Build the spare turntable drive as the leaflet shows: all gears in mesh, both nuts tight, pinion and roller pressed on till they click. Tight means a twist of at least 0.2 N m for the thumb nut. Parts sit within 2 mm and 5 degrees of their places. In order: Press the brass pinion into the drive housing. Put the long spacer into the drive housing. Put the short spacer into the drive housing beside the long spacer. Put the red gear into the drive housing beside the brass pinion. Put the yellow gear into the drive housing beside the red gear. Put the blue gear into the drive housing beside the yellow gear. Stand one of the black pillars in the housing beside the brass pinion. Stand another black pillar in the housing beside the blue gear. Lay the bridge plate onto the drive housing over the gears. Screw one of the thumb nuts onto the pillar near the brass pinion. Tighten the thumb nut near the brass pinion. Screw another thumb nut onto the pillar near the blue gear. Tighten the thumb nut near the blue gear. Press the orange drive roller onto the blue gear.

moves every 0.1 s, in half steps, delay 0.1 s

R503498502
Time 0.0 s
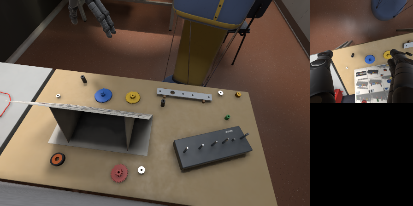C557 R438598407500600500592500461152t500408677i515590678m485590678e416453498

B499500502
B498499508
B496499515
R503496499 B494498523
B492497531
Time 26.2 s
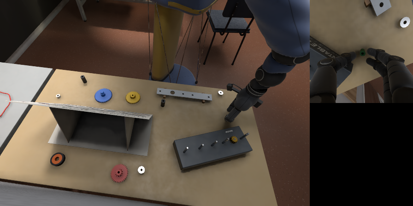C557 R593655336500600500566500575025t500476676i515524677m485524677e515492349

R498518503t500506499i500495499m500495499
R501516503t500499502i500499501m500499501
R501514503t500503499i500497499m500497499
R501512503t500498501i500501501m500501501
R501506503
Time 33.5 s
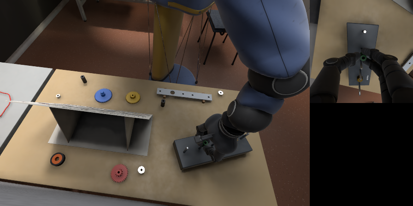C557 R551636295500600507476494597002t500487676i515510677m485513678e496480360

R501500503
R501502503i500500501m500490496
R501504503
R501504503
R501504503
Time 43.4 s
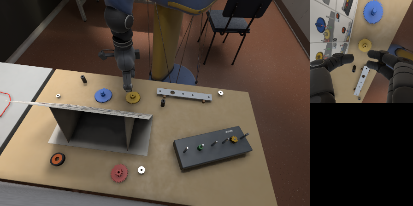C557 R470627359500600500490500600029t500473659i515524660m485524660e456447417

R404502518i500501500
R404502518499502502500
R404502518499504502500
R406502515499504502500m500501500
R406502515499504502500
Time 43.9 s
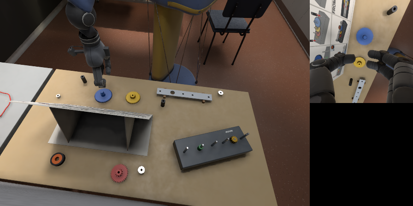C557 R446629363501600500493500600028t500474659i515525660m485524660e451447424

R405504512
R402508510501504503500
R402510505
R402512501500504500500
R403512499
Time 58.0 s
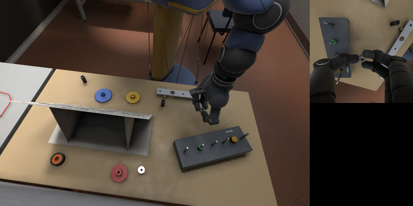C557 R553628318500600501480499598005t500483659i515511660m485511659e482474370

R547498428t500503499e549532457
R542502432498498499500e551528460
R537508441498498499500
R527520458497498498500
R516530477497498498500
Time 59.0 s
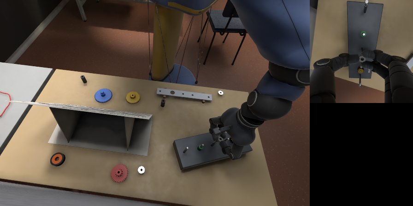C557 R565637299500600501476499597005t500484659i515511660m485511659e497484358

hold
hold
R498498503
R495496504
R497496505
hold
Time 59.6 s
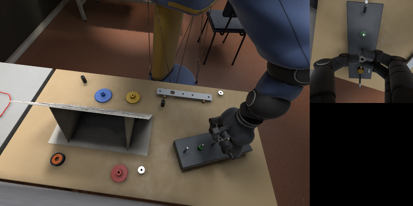C557 R564637299500600500476500597005t500484659i515511660m485511659e496484358

hold
hold
R499500502497500501500
R497504501
R498506503497500501500
R499508502497500501500
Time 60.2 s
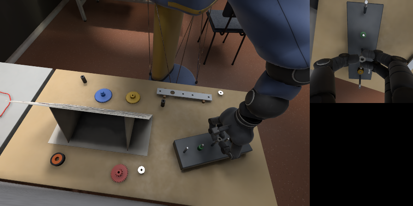C557 R564638299500600499476501597005t500484659i515511660m485511659e496484358

R499508502497500501500
R499506502
hold
hold
hold
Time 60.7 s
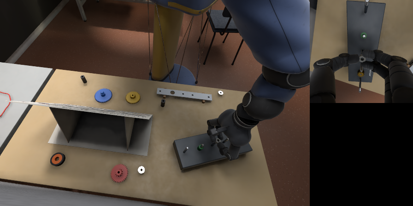C557 R564640299500600498476502597005t500484659i515511660m485511659e497485357

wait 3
R500498504
R500500504
hold
R499500502
R499502502
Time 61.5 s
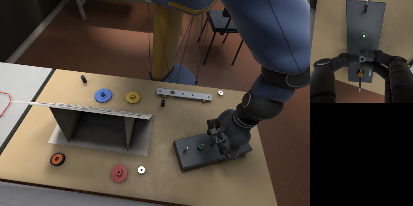C557 R564641299500600498476502597005t500484659i515511660m485511659e497486357

R499502502t500503498m500498500
R499502502
R500502504
R500502504t500502499m500499500
R499504502
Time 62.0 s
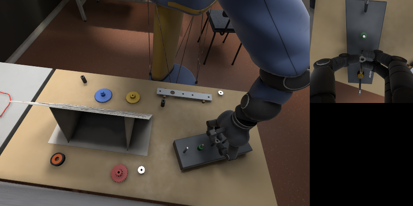C557 R564642299500600498476502597005t500484658i515511660m485512660e497487356

R499506502
R501506503
R501506503
R499506502
R499508502
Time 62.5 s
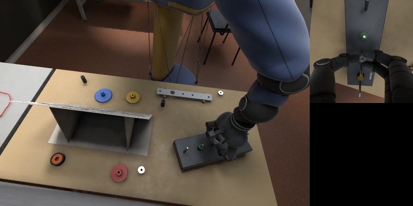C557 R564645299500600498476502597005t500484658i515511660m485512660e498488355

R498508503
R498510503
R498508503
R499508502
R499508502
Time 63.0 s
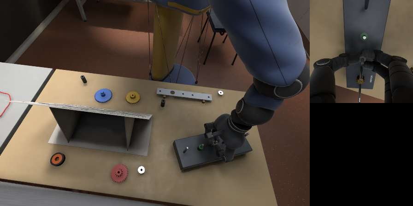C557 R564648299500600498476502597005t500484658i515511660m485512660e498490354

R498508503
R498508503
R499510502m500498499
R499508502m500497499
R501504503
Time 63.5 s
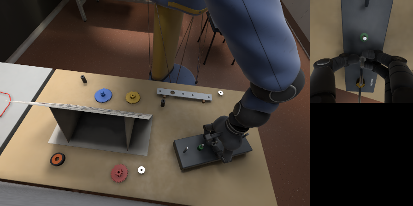C557 R564651299500600498476502597005t500484658i515511660m485512660e499492353

R501502503
R499502502
R498500503
hold
R499498502
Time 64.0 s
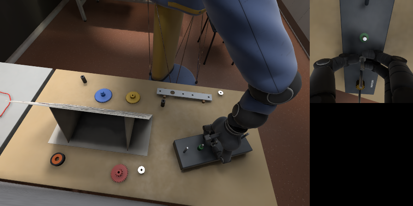C557 R564653299500600498476502597005t500484658i515511660m485511660e499493353

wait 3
Rt500501499i500499499m500499499
Rt500499500i500499500m500499500
Rt500498500i500502500m500502500
Rt500497500i500503500m500503500
Rt500496500i500505500m500504500
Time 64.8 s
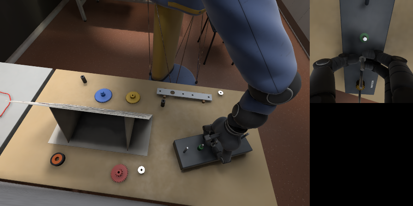C557 R564653299500600498476502597007t500482659i515512660m485513660e499493353

Rt500493500i500510500m500510500
Rt500493500i500511500m500513500
Ri500508500m500510500
Rm500504500
hold
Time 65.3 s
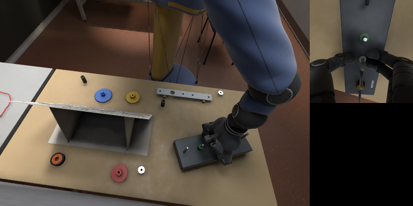C557 R564653299500600498476502597028t500475659i515524660m485526660e499493353

hold
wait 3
R501488503t500496500i500504500m500503500
R501480503
R499470502m500503500
R499462502i500502500
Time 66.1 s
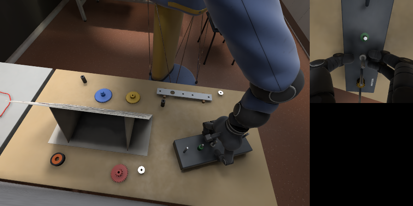C557 R564650299500600498476502597035t500470658i515528660m485528660e498491354

R499452502
R500446504
R501438503
R497436501
R485442494500508500500
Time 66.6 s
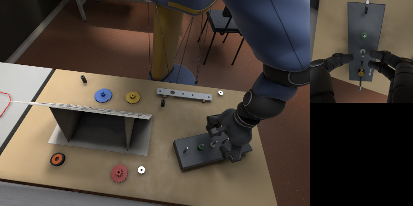C557 R564634298500600498477502597036t500470659i515529660m485528660e495483359

R471454483500518500500
R455474474502526501500
R449488468502532501500
R445496468500534500500
R446496469500534500500
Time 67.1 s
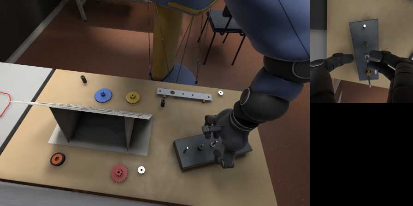C557 R552629291500600498501502600036t500470659i515529660m485528660e488484362

R445498470500534500500e486522496
R448498470499534502500
R446498469499534502500
R447500471500534500500
R444502477500534500500
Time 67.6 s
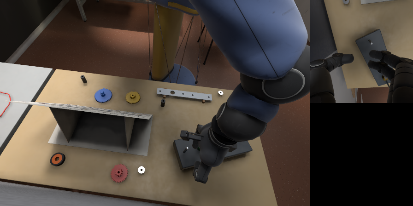C557 R538630282500600499533501595036t500470659i515529660m485528660e482488362

R440500479500534500500
R438500483499534502500
R439502485499534502500
R439504490500534500500
R440504493500534500500
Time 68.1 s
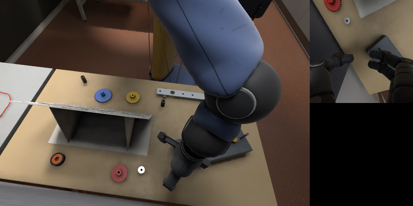C557 R522632276500600500561500579036t500470659i515529660m485528660e474493364

R439506494499534502500
R438508499499534502500
R436508502500534500500
R435508504500534500500
R435508504500534500500
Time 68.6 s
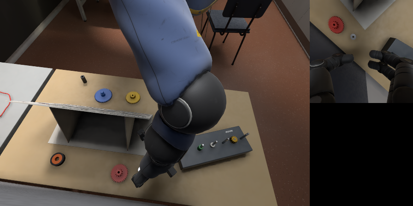C557 R504635275500600500583500555036t500470659i515529660m485528660e467496368

R436508502500532500500
R437506500500522500500
R437506500499510502500
R436506502
R436508502
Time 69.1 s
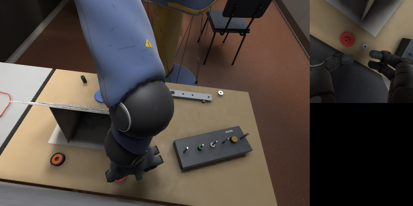C557 R485638275500600500591500540036t500470659i515529660m485528660e463496371

R439514501
R443522502
R458532501
R469538501
R481538501
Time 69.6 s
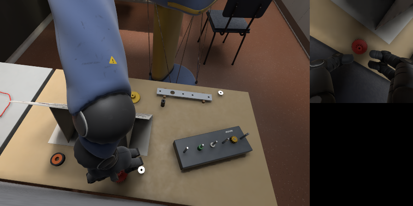C557 R474646274500600500591500541036t500470659i515529660m485528660e461500370

R491534504
R497524505
R500514504498500499500
hold
R501500503
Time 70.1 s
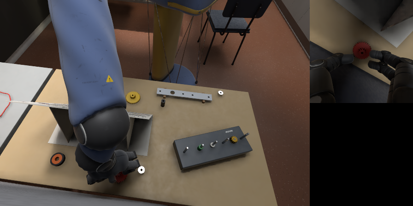C557 R473652274500600500591500541036t500470659i515529660m485528660e461504369

hold
hold
hold
R500500504
R500504504
R501508503
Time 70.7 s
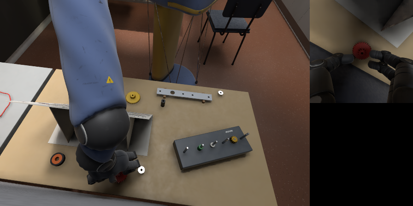C557 R473653274500600500591500541036t500470659i515529660m485528660e461504369

R501508503
R499508502
R499506502
R500504504
R500504504
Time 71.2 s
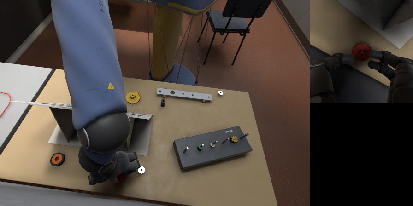C557 R473656274500600500591500541036t500470659i515529660m485528660e461506368

R501506503
R501508503
R501508503
R500508504
R500508504
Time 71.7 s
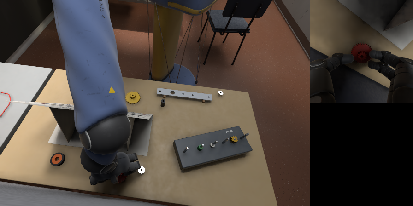C557 R473659274500600500591500541036t500470659i515529660m485528660e461509368

R500508504
R500506504
R501506503
R501504503
R500502504
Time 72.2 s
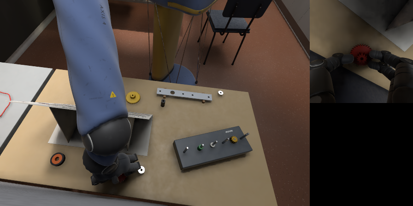C557 R473662274500600500591500541036t500470659i515529660m485528660e461511367

hold
R501498503
hold
hold
R498496503
hold
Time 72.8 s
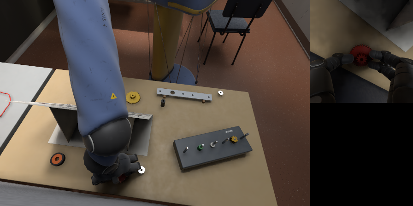C557 R473663274500600500591500541036t500470659i515529660m485528660e461511367

hold
R501496503
Rt500506500i500495500m500495500
R499496502
Ri500495500m500495500
Rt500503500i500495500m500495500
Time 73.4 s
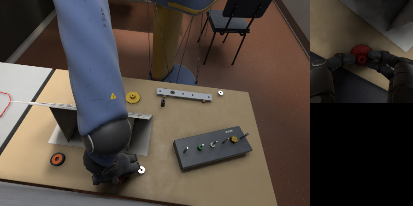C557 R473663274500600500591500541026t500475659i515524660m485523660e461511367

Rt500502500i500495500m500495500
Rt500502500i500495500m500495500
Rt500503500i500495500m500495500
Rt500500499i500495500m500495500
Ri500499499m500499499
Rt500502498i500498498m500498498
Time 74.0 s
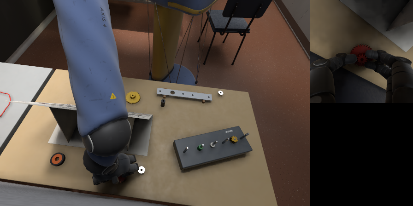C557 R473663274500600500591500541019t500476659i515518661m485517661e461511367

Rt500505498i500498498m500498498
Rt500506497i500496498m500496498
hold
Rt500506498i500495498m500495498
hold
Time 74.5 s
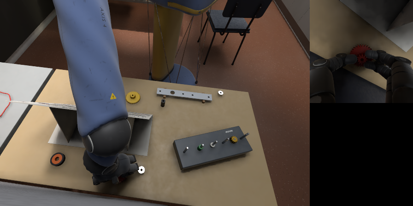C557 R473663274500600500591500541017t500478657i515518660m485517660e461511367

hold
R500490504
R500480504
R501468503
R501460503
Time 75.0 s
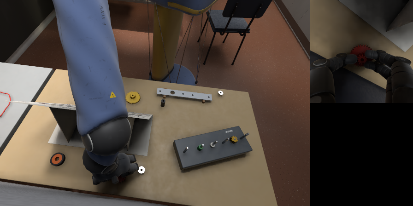C557 R473661274500600500591500541016t500478658i515518659m485517660e461508368

R501452503
R501444503
R505438503
R512440503
R527444502
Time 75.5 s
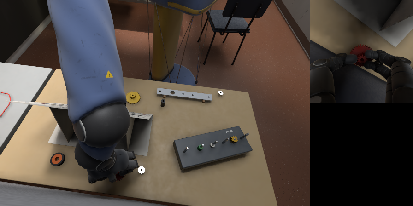C557 R474647275500600499591500541016t500478658i515518659m485517660e461499371

R540452503
R554462503
R560472505
R561480506
R560482507500498500500
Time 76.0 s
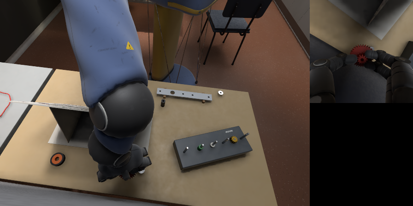C557 R487637275500600499591500541016t500478658i515518659m485517660e463496371

R560484507500488500500
R560484505500476500500e526506478
R562484504503468499500
R563482502501466498500
R563484502501466498500
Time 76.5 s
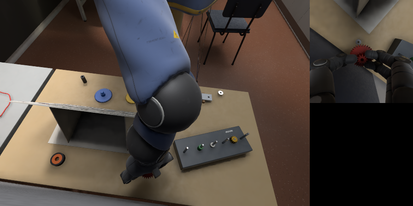C557 R505634275500600500580500560016t500478658i515518659m485517660e468495368

R560484505500466500500
R561484506500466500500
R563482507498466499500
R563482511499466497500
R563484516501466498500
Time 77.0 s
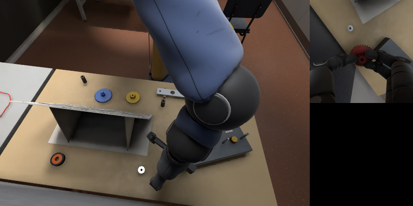C557 R521631276500600500560500580016t500478658i515518659m485517660e475492364

R562488517500466500500
R561488519500466500500
R560490524501466498500
R559492525499466497500
R557492529498466499500
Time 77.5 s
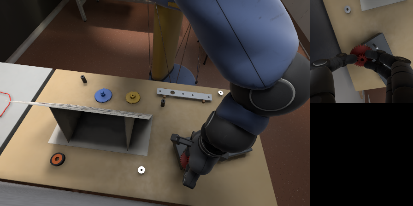C557 R537629280500600500531500595016t500478658i515518659m485517660e483488362

R554492531500466500500
R554492534501466498500
R554494534501468498500
R553494533500468500500
R552494535500466500500
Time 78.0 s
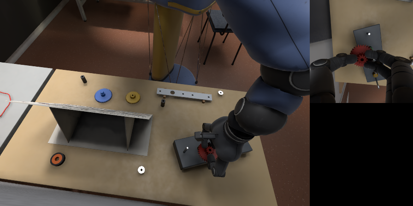C557 R553628288500600500500500600016t500478658i515518659m485517660e491482360

R552496537501468498500
R554496538501474498500
R553498536500484500500e537494489
R555498532e535498488
R551502532e529506487
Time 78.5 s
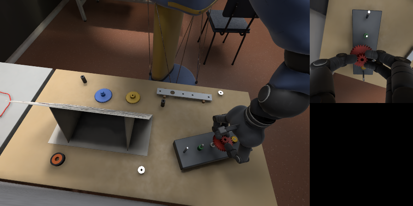C557 R567628297499600500477500597016t500478658i515518659m485517660e500478359

R543506530e521510487
R529514522e517516487
R517524515e514522485
R508524507e510522487
R502516504
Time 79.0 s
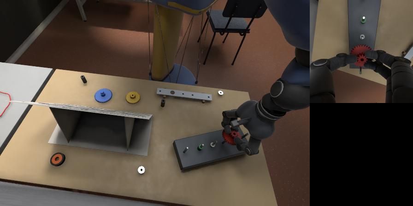C557 R576633302499600500477499597016t500478658i515518659m485517660e505481356

R501504503499500497500
hold
hold
R501500503
R501502503502500501500
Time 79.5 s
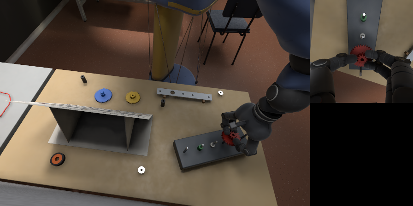C557 R576635302500600500477500597016t500478658i515518659m485517660e504482356

R498504503
R498504503502498501500
R498504503
R501502503
R501500503
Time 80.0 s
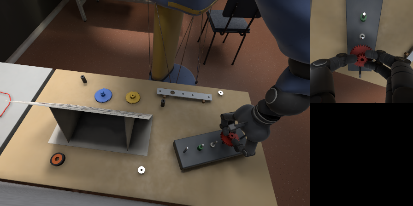C557 R576637302499600502476498597016t500478658i515518659m485517660e506483355

hold
hold
hold
R499498502499502502500
hold
R501498503
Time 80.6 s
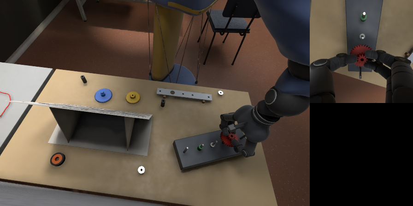C557 R576637302499600501477498597016t500478658i515518659m485517660e507483355

R501500503
R498500503
R498500503
R501500503
R501502503
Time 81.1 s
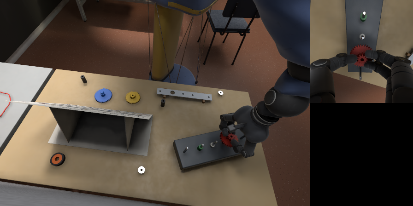C557 R576638302499600501477498597016t500478658i515518659m485517660e507484354

R499502502
R499502502
R498504503
R498508503
R498508503
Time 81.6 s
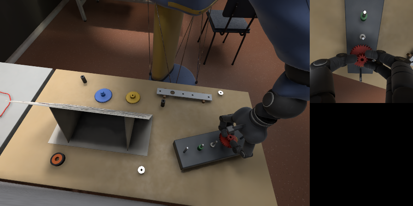C557 R576641302499600501477498597016t500479658i515518659m485517660e507485354

R498508503
R498508503
R500508504
R500508504
R501506503
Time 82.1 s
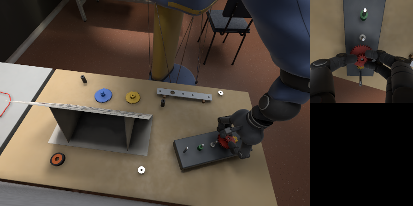C557 R576644302499600502477498597016t500479658i515517659m485517660e508487353

R501506503
R501508503
R500508504
R500506504
R501506503
